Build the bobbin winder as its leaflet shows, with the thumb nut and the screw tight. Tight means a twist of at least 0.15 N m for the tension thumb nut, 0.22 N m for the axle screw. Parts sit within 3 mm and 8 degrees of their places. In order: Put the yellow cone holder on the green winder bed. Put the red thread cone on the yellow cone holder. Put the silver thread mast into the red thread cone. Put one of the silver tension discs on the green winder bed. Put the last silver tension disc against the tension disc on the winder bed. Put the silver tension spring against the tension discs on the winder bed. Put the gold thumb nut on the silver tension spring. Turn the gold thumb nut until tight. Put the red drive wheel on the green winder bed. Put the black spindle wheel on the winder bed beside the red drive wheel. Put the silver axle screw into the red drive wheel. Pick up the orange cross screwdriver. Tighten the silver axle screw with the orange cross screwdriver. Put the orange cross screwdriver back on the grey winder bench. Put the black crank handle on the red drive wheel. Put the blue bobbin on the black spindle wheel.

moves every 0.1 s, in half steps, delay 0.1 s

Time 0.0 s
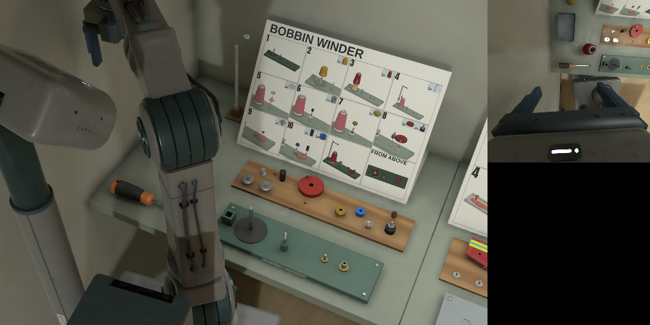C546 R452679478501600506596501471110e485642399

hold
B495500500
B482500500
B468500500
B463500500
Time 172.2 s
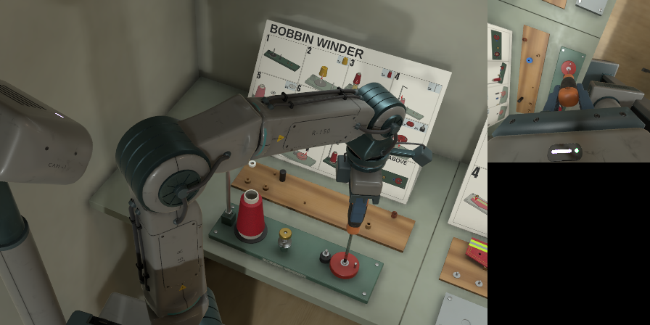C546 R556716426506600499475501403031e482642383

R500504500500618500500
R500504500502618499500
R500504500500618500500
R500504500500618500500
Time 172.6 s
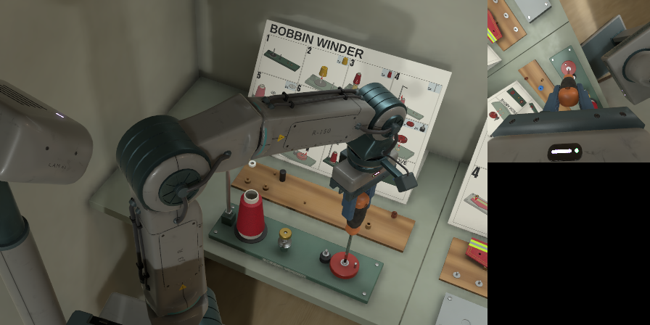C546 R554716426504600495411501454031e482642383

R500504500500618500500
R500504500500610500500
R500504500500572500500
hold
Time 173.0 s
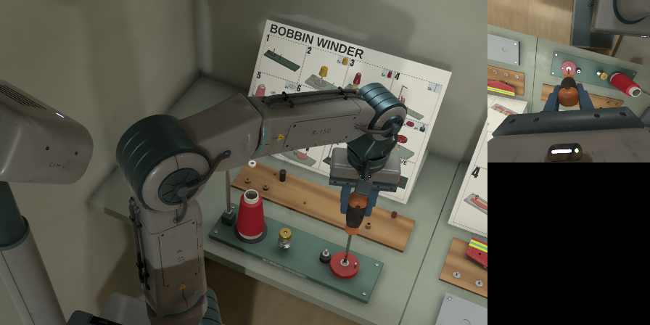C546 R553716428500600494403501523031e481642383

R500504500500506500500
hold
hold
R500498500
R500492500500492500500
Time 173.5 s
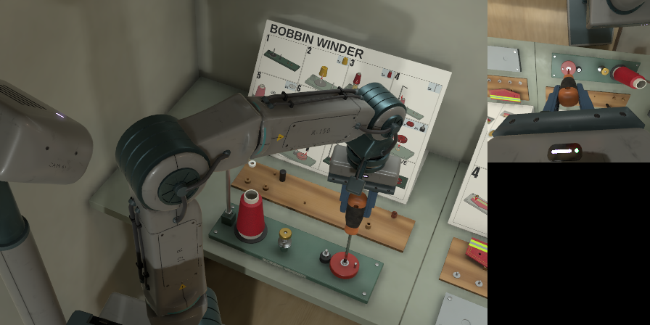C546 R553716428500600494403501526031e481642383

R500490500500454500500
R500494500500412500500
R501500502500390500500
R501500502500386500500
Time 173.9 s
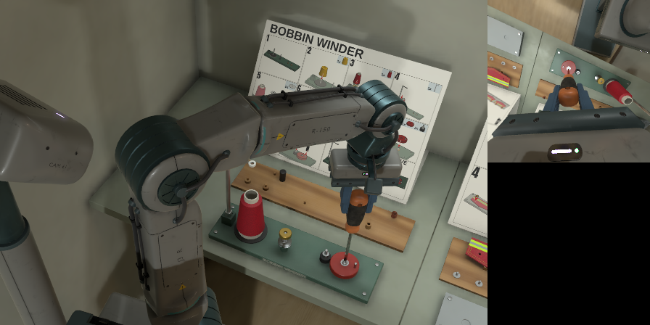C546 R554715427503600494403501475031e481642383

R502500499500384500500
R502500499500384500500
R500500500500386500500
R500498500500386500500
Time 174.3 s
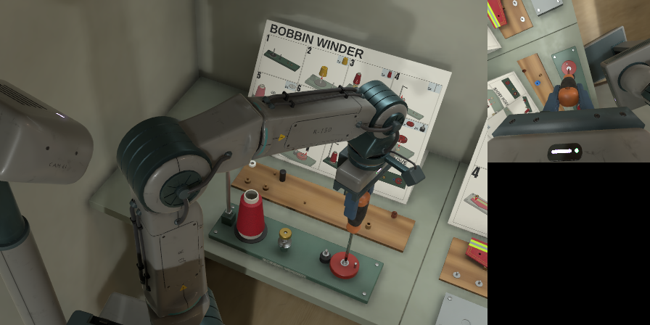C546 R556715426506600498452501412031e482642382

R500498500500384500500
R502498499500384500500
R502500499500384500500
R500500500500384500500e498500504
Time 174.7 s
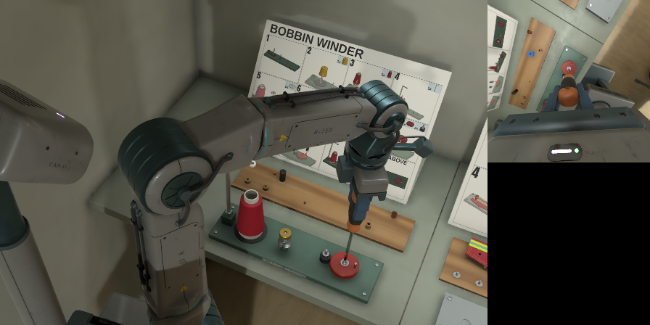C546 R558715426505600503531502405031e483642382

R500500500499384498500
R500500500499386498500
R500500500500386500500
R500500500500384500500
